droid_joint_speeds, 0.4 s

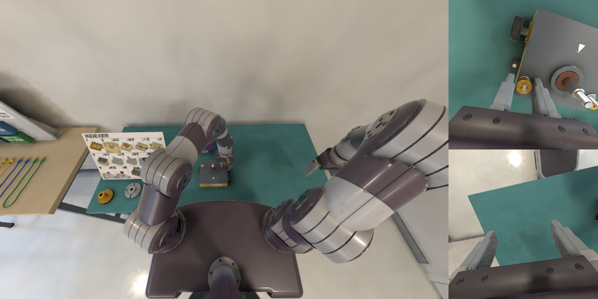R joints 45 -6 34 112 0 40 -45, 266 -393 305, 0 0 -100, 0 100 0, 94. L joints -28 47 29 82 1 22 33, 422 -7 81, -1 -1 -100, -11 99 -1, 33. Torso joints 867. Base. Head 0 57. Camera 12 -2 870, 54 0 -84, 0 -100 0

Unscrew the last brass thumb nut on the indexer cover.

[0.00, 0.00, 0.00, 0.00, 0.00, 0.00, 0.00, 0.00, -0.01, -0.01, 0.02, -0.01, -0.07, 0.01, -2.15, 0.65, 0.000, 0.000, 0.000, 0.000, 0.00, 0.00]
